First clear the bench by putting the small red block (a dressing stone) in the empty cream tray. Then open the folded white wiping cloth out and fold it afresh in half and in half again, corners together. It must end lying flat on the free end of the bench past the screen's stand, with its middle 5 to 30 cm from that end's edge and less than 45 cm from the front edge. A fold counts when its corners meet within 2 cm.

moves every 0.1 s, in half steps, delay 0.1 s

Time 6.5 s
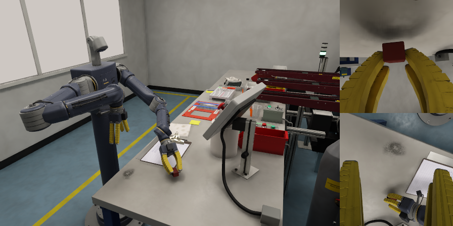C522 R432643518501600500520500598110e358593473 L502685504528560425594500534027e477642632

L497440560500498500500
L508450570500496500500
L521466580501492503500
R503500503499502502497 L531480587503490503500e545486575
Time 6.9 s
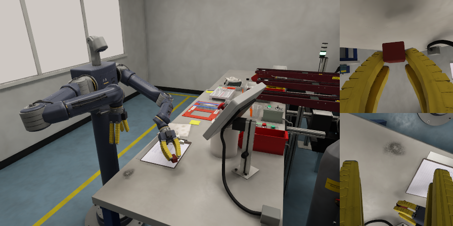C522 R432643518501600500520500598110e358593473 L503673517529560426593500537027e488639646

R512504523499512502500 L538488594504488502500e544486582
R521506545500522500493 L544492597504488502500e543474583
R527510561500530500500 L545494599504488502500e547458585
R530510569500534500491 L545492599502486501500e545446584
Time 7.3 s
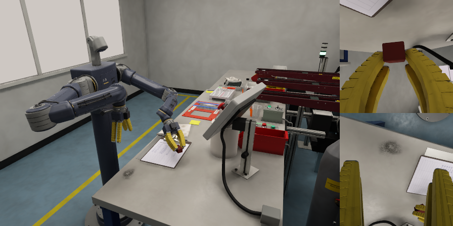C522 R435644524500600500531500595105e364593473 L511671538535562430589500545027e497636663

R533512572500536500500 L545494599501486503500e539444584
R533512572502536501495 L546494602503486503500e533444583
R533510572503536499500 L544494601505488502500e526448582
R531510571501536498495 L543494599504488502500e521454580
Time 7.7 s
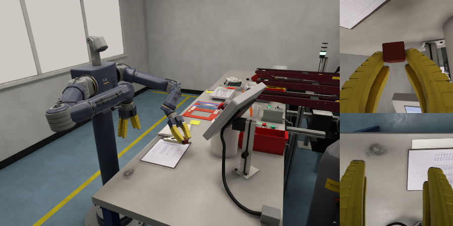C522 R442646540500600500555500584096e383595475 L520670559541563434584501554027e505625681

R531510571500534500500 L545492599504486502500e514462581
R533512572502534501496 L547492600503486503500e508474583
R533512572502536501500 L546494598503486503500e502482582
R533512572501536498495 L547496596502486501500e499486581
